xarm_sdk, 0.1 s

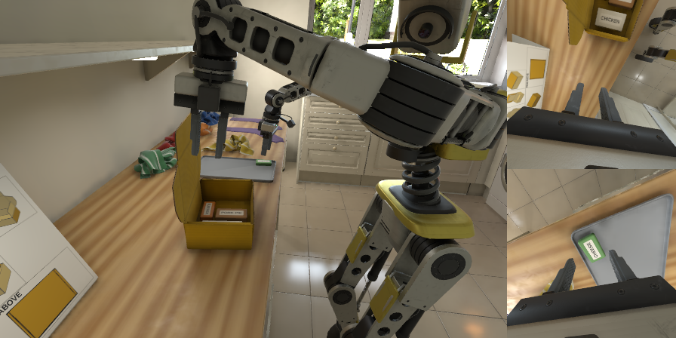R 374 -418 68, 12 -2 -99, 28 96 1, 63. L 519 242 306, 11 0 -99, -99 1 -11, 30. Base. Camera 448 740 487, -2 -92 -40, -100 1 2
right.set_servo_cartesian([374.3, -417.9, 68.2, 179.3, 7.1, 163.5])
right.set_gripper_position(483)
left.set_servo_cartesian([518.9, 242.0, 306.3, -173.4, -0.1, -90.8])
left.set_gripper_position(229)
base.move(0.0, 0.0, 0.0)

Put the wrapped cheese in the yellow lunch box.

right.set_servo_cartesian([375.2, -417.2, 63.2, 178.8, 6.2, 153.9])
left.set_servo_cartesian([519.3, 241.8, 306.1, -173.5, -0.1, -90.8])
